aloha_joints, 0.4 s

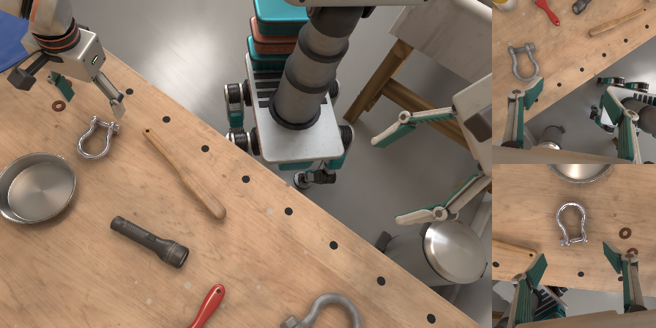R joints 39 125 -56 130 -98 77 -165, 257 -575 109, 0 -1 -100, -42 -91 1, 100. L joints 108 3 -83 70 -100 101 -51, 540 -110 303, 0 -34 -94, -100 0 0, 104. Torso joints 315. Camera 673 -385 715, -38 15 -91, 14 98 11
[1.890, 0.048, -1.456, 1.217, -1.743, 1.763, -0.891, 0.72, 0.687, 2.173, -0.976, 2.277, -1.713, 1.339, -2.879, 0.69, 0.315]

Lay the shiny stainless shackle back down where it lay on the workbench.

[1.889, 0.048, -1.455, 1.218, -1.746, 1.764, -0.891, 0.72, 0.692, 2.224, -0.888, 2.262, -1.643, 1.423, -2.954, 0.77, 0.315]
